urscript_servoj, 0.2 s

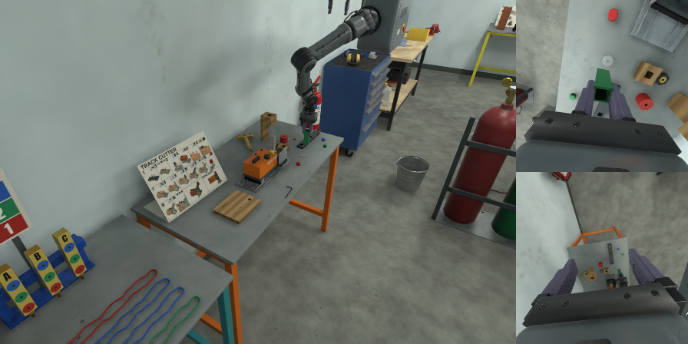R joints -14 141 48 129 -68 51 78, 340 -218 728, 0 0 -100, -100 0 0, 94. L joints 55 58 -116 109 -38 -33 48, 249 299 159, 0 0 -100, 99 16 0, 29. Torso joints 782. Base. Camera -467 1916 1079, 45 -68 -57, -84 -55 -1
servoj([-0.2392, 2.4597, 0.8404, 2.2477, -1.1793, 0.8834, 1.3684]) # right
rq_move(0) # right
servoj([0.9562, 1.0079, -2.0235, 1.8946, -0.6680, -0.5747, 0.8396]) # left
rq_move(177) # left
set_torso([0.782])
set_base([0.000, 0.000, 0.0000])

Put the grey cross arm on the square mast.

servoj([-0.2396, 2.4608, 0.8404, 2.2473, -1.1797, 0.8835, 1.3683]) # right
servoj([1.0446, 1.1179, -2.0017, 1.9314, -0.7534, -0.4996, 0.7793]) # left
rq_move(255) # left
